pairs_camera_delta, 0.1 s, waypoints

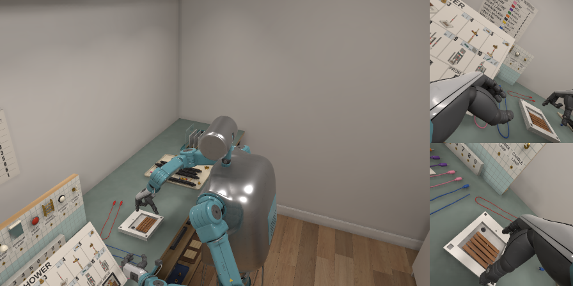R -338 334 1548, 10 91 41, -94 -5 35, 68, tips 15 -11 123, 15 100 125, 6 44 74. L -317 465 1279, -5 -21 98, 100 3 6, 31, tips 15 -23 125, 21 -70 125, 4 -70 125. Base. Camera 1125, 6 -89 -46

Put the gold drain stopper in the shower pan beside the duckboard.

R: position x=+26 y=-19 z=+40 rotation rx=+0.5 ry=-5.1 rz=+0.0 grip=-7 thumb thumb_x=+0 thumb_y=+7 thumb_z=+2 index index_x=+0 index_y=-2 index_z=+0 middle middle_x=+0 middle_y=+0 middle_z=+0 | L: position x=+0 y=-1 z=+1 rotation rx=-0.2 ry=+0.0 rz=+0.2 grip=-1 thumb thumb_x=+0 thumb_y=+0 thumb_z=+0 index index_x=+0 index_y=+0 index_z=+0 middle middle_x=+0 middle_y=+0 middle_z=+0 | base forward=+0 left=+0 turn_left=+0.0
